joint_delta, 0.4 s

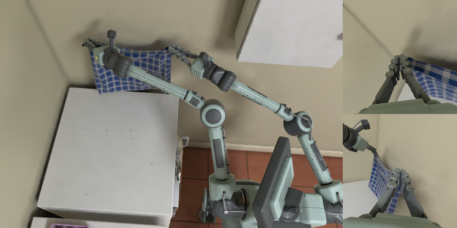R joints 109 -22 -68 51 -130 32 41, 601 440 1240, 57 82 -3, 82 -57 0, 2. L joints 133 9 95 61 90 39 115, 605 768 1240, 67 67 -31, 59 -74 -33, 2. Torso joints 250. Camera -124 434 2070, 47 0 -88, 6 -100 3

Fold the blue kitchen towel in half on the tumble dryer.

R500500500501499500501499 L500500500501500499500499
